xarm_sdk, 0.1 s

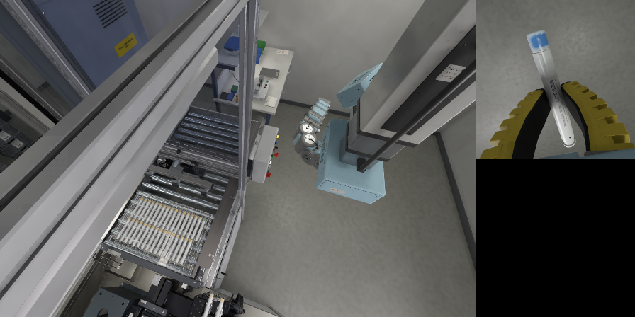R 718 51 129, 0 0 -100, 99 12 0, 16. Base. Camera -525 283 1379, 51 18 -84, 33 -95 0
arm.set_servo_cartesian([717.6, 50.6, 128.6, -179.9, 0.2, 96.6])
arm.set_gripper_position(152)
base.move(0.0, 0.0, 0.0)

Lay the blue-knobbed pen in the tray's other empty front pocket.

arm.set_servo_cartesian([717.4, 50.3, 128.4, -179.9, 0.2, 96.6])
arm.set_gripper_position(110)
base.move(-40.5, -1.2, 0.1)
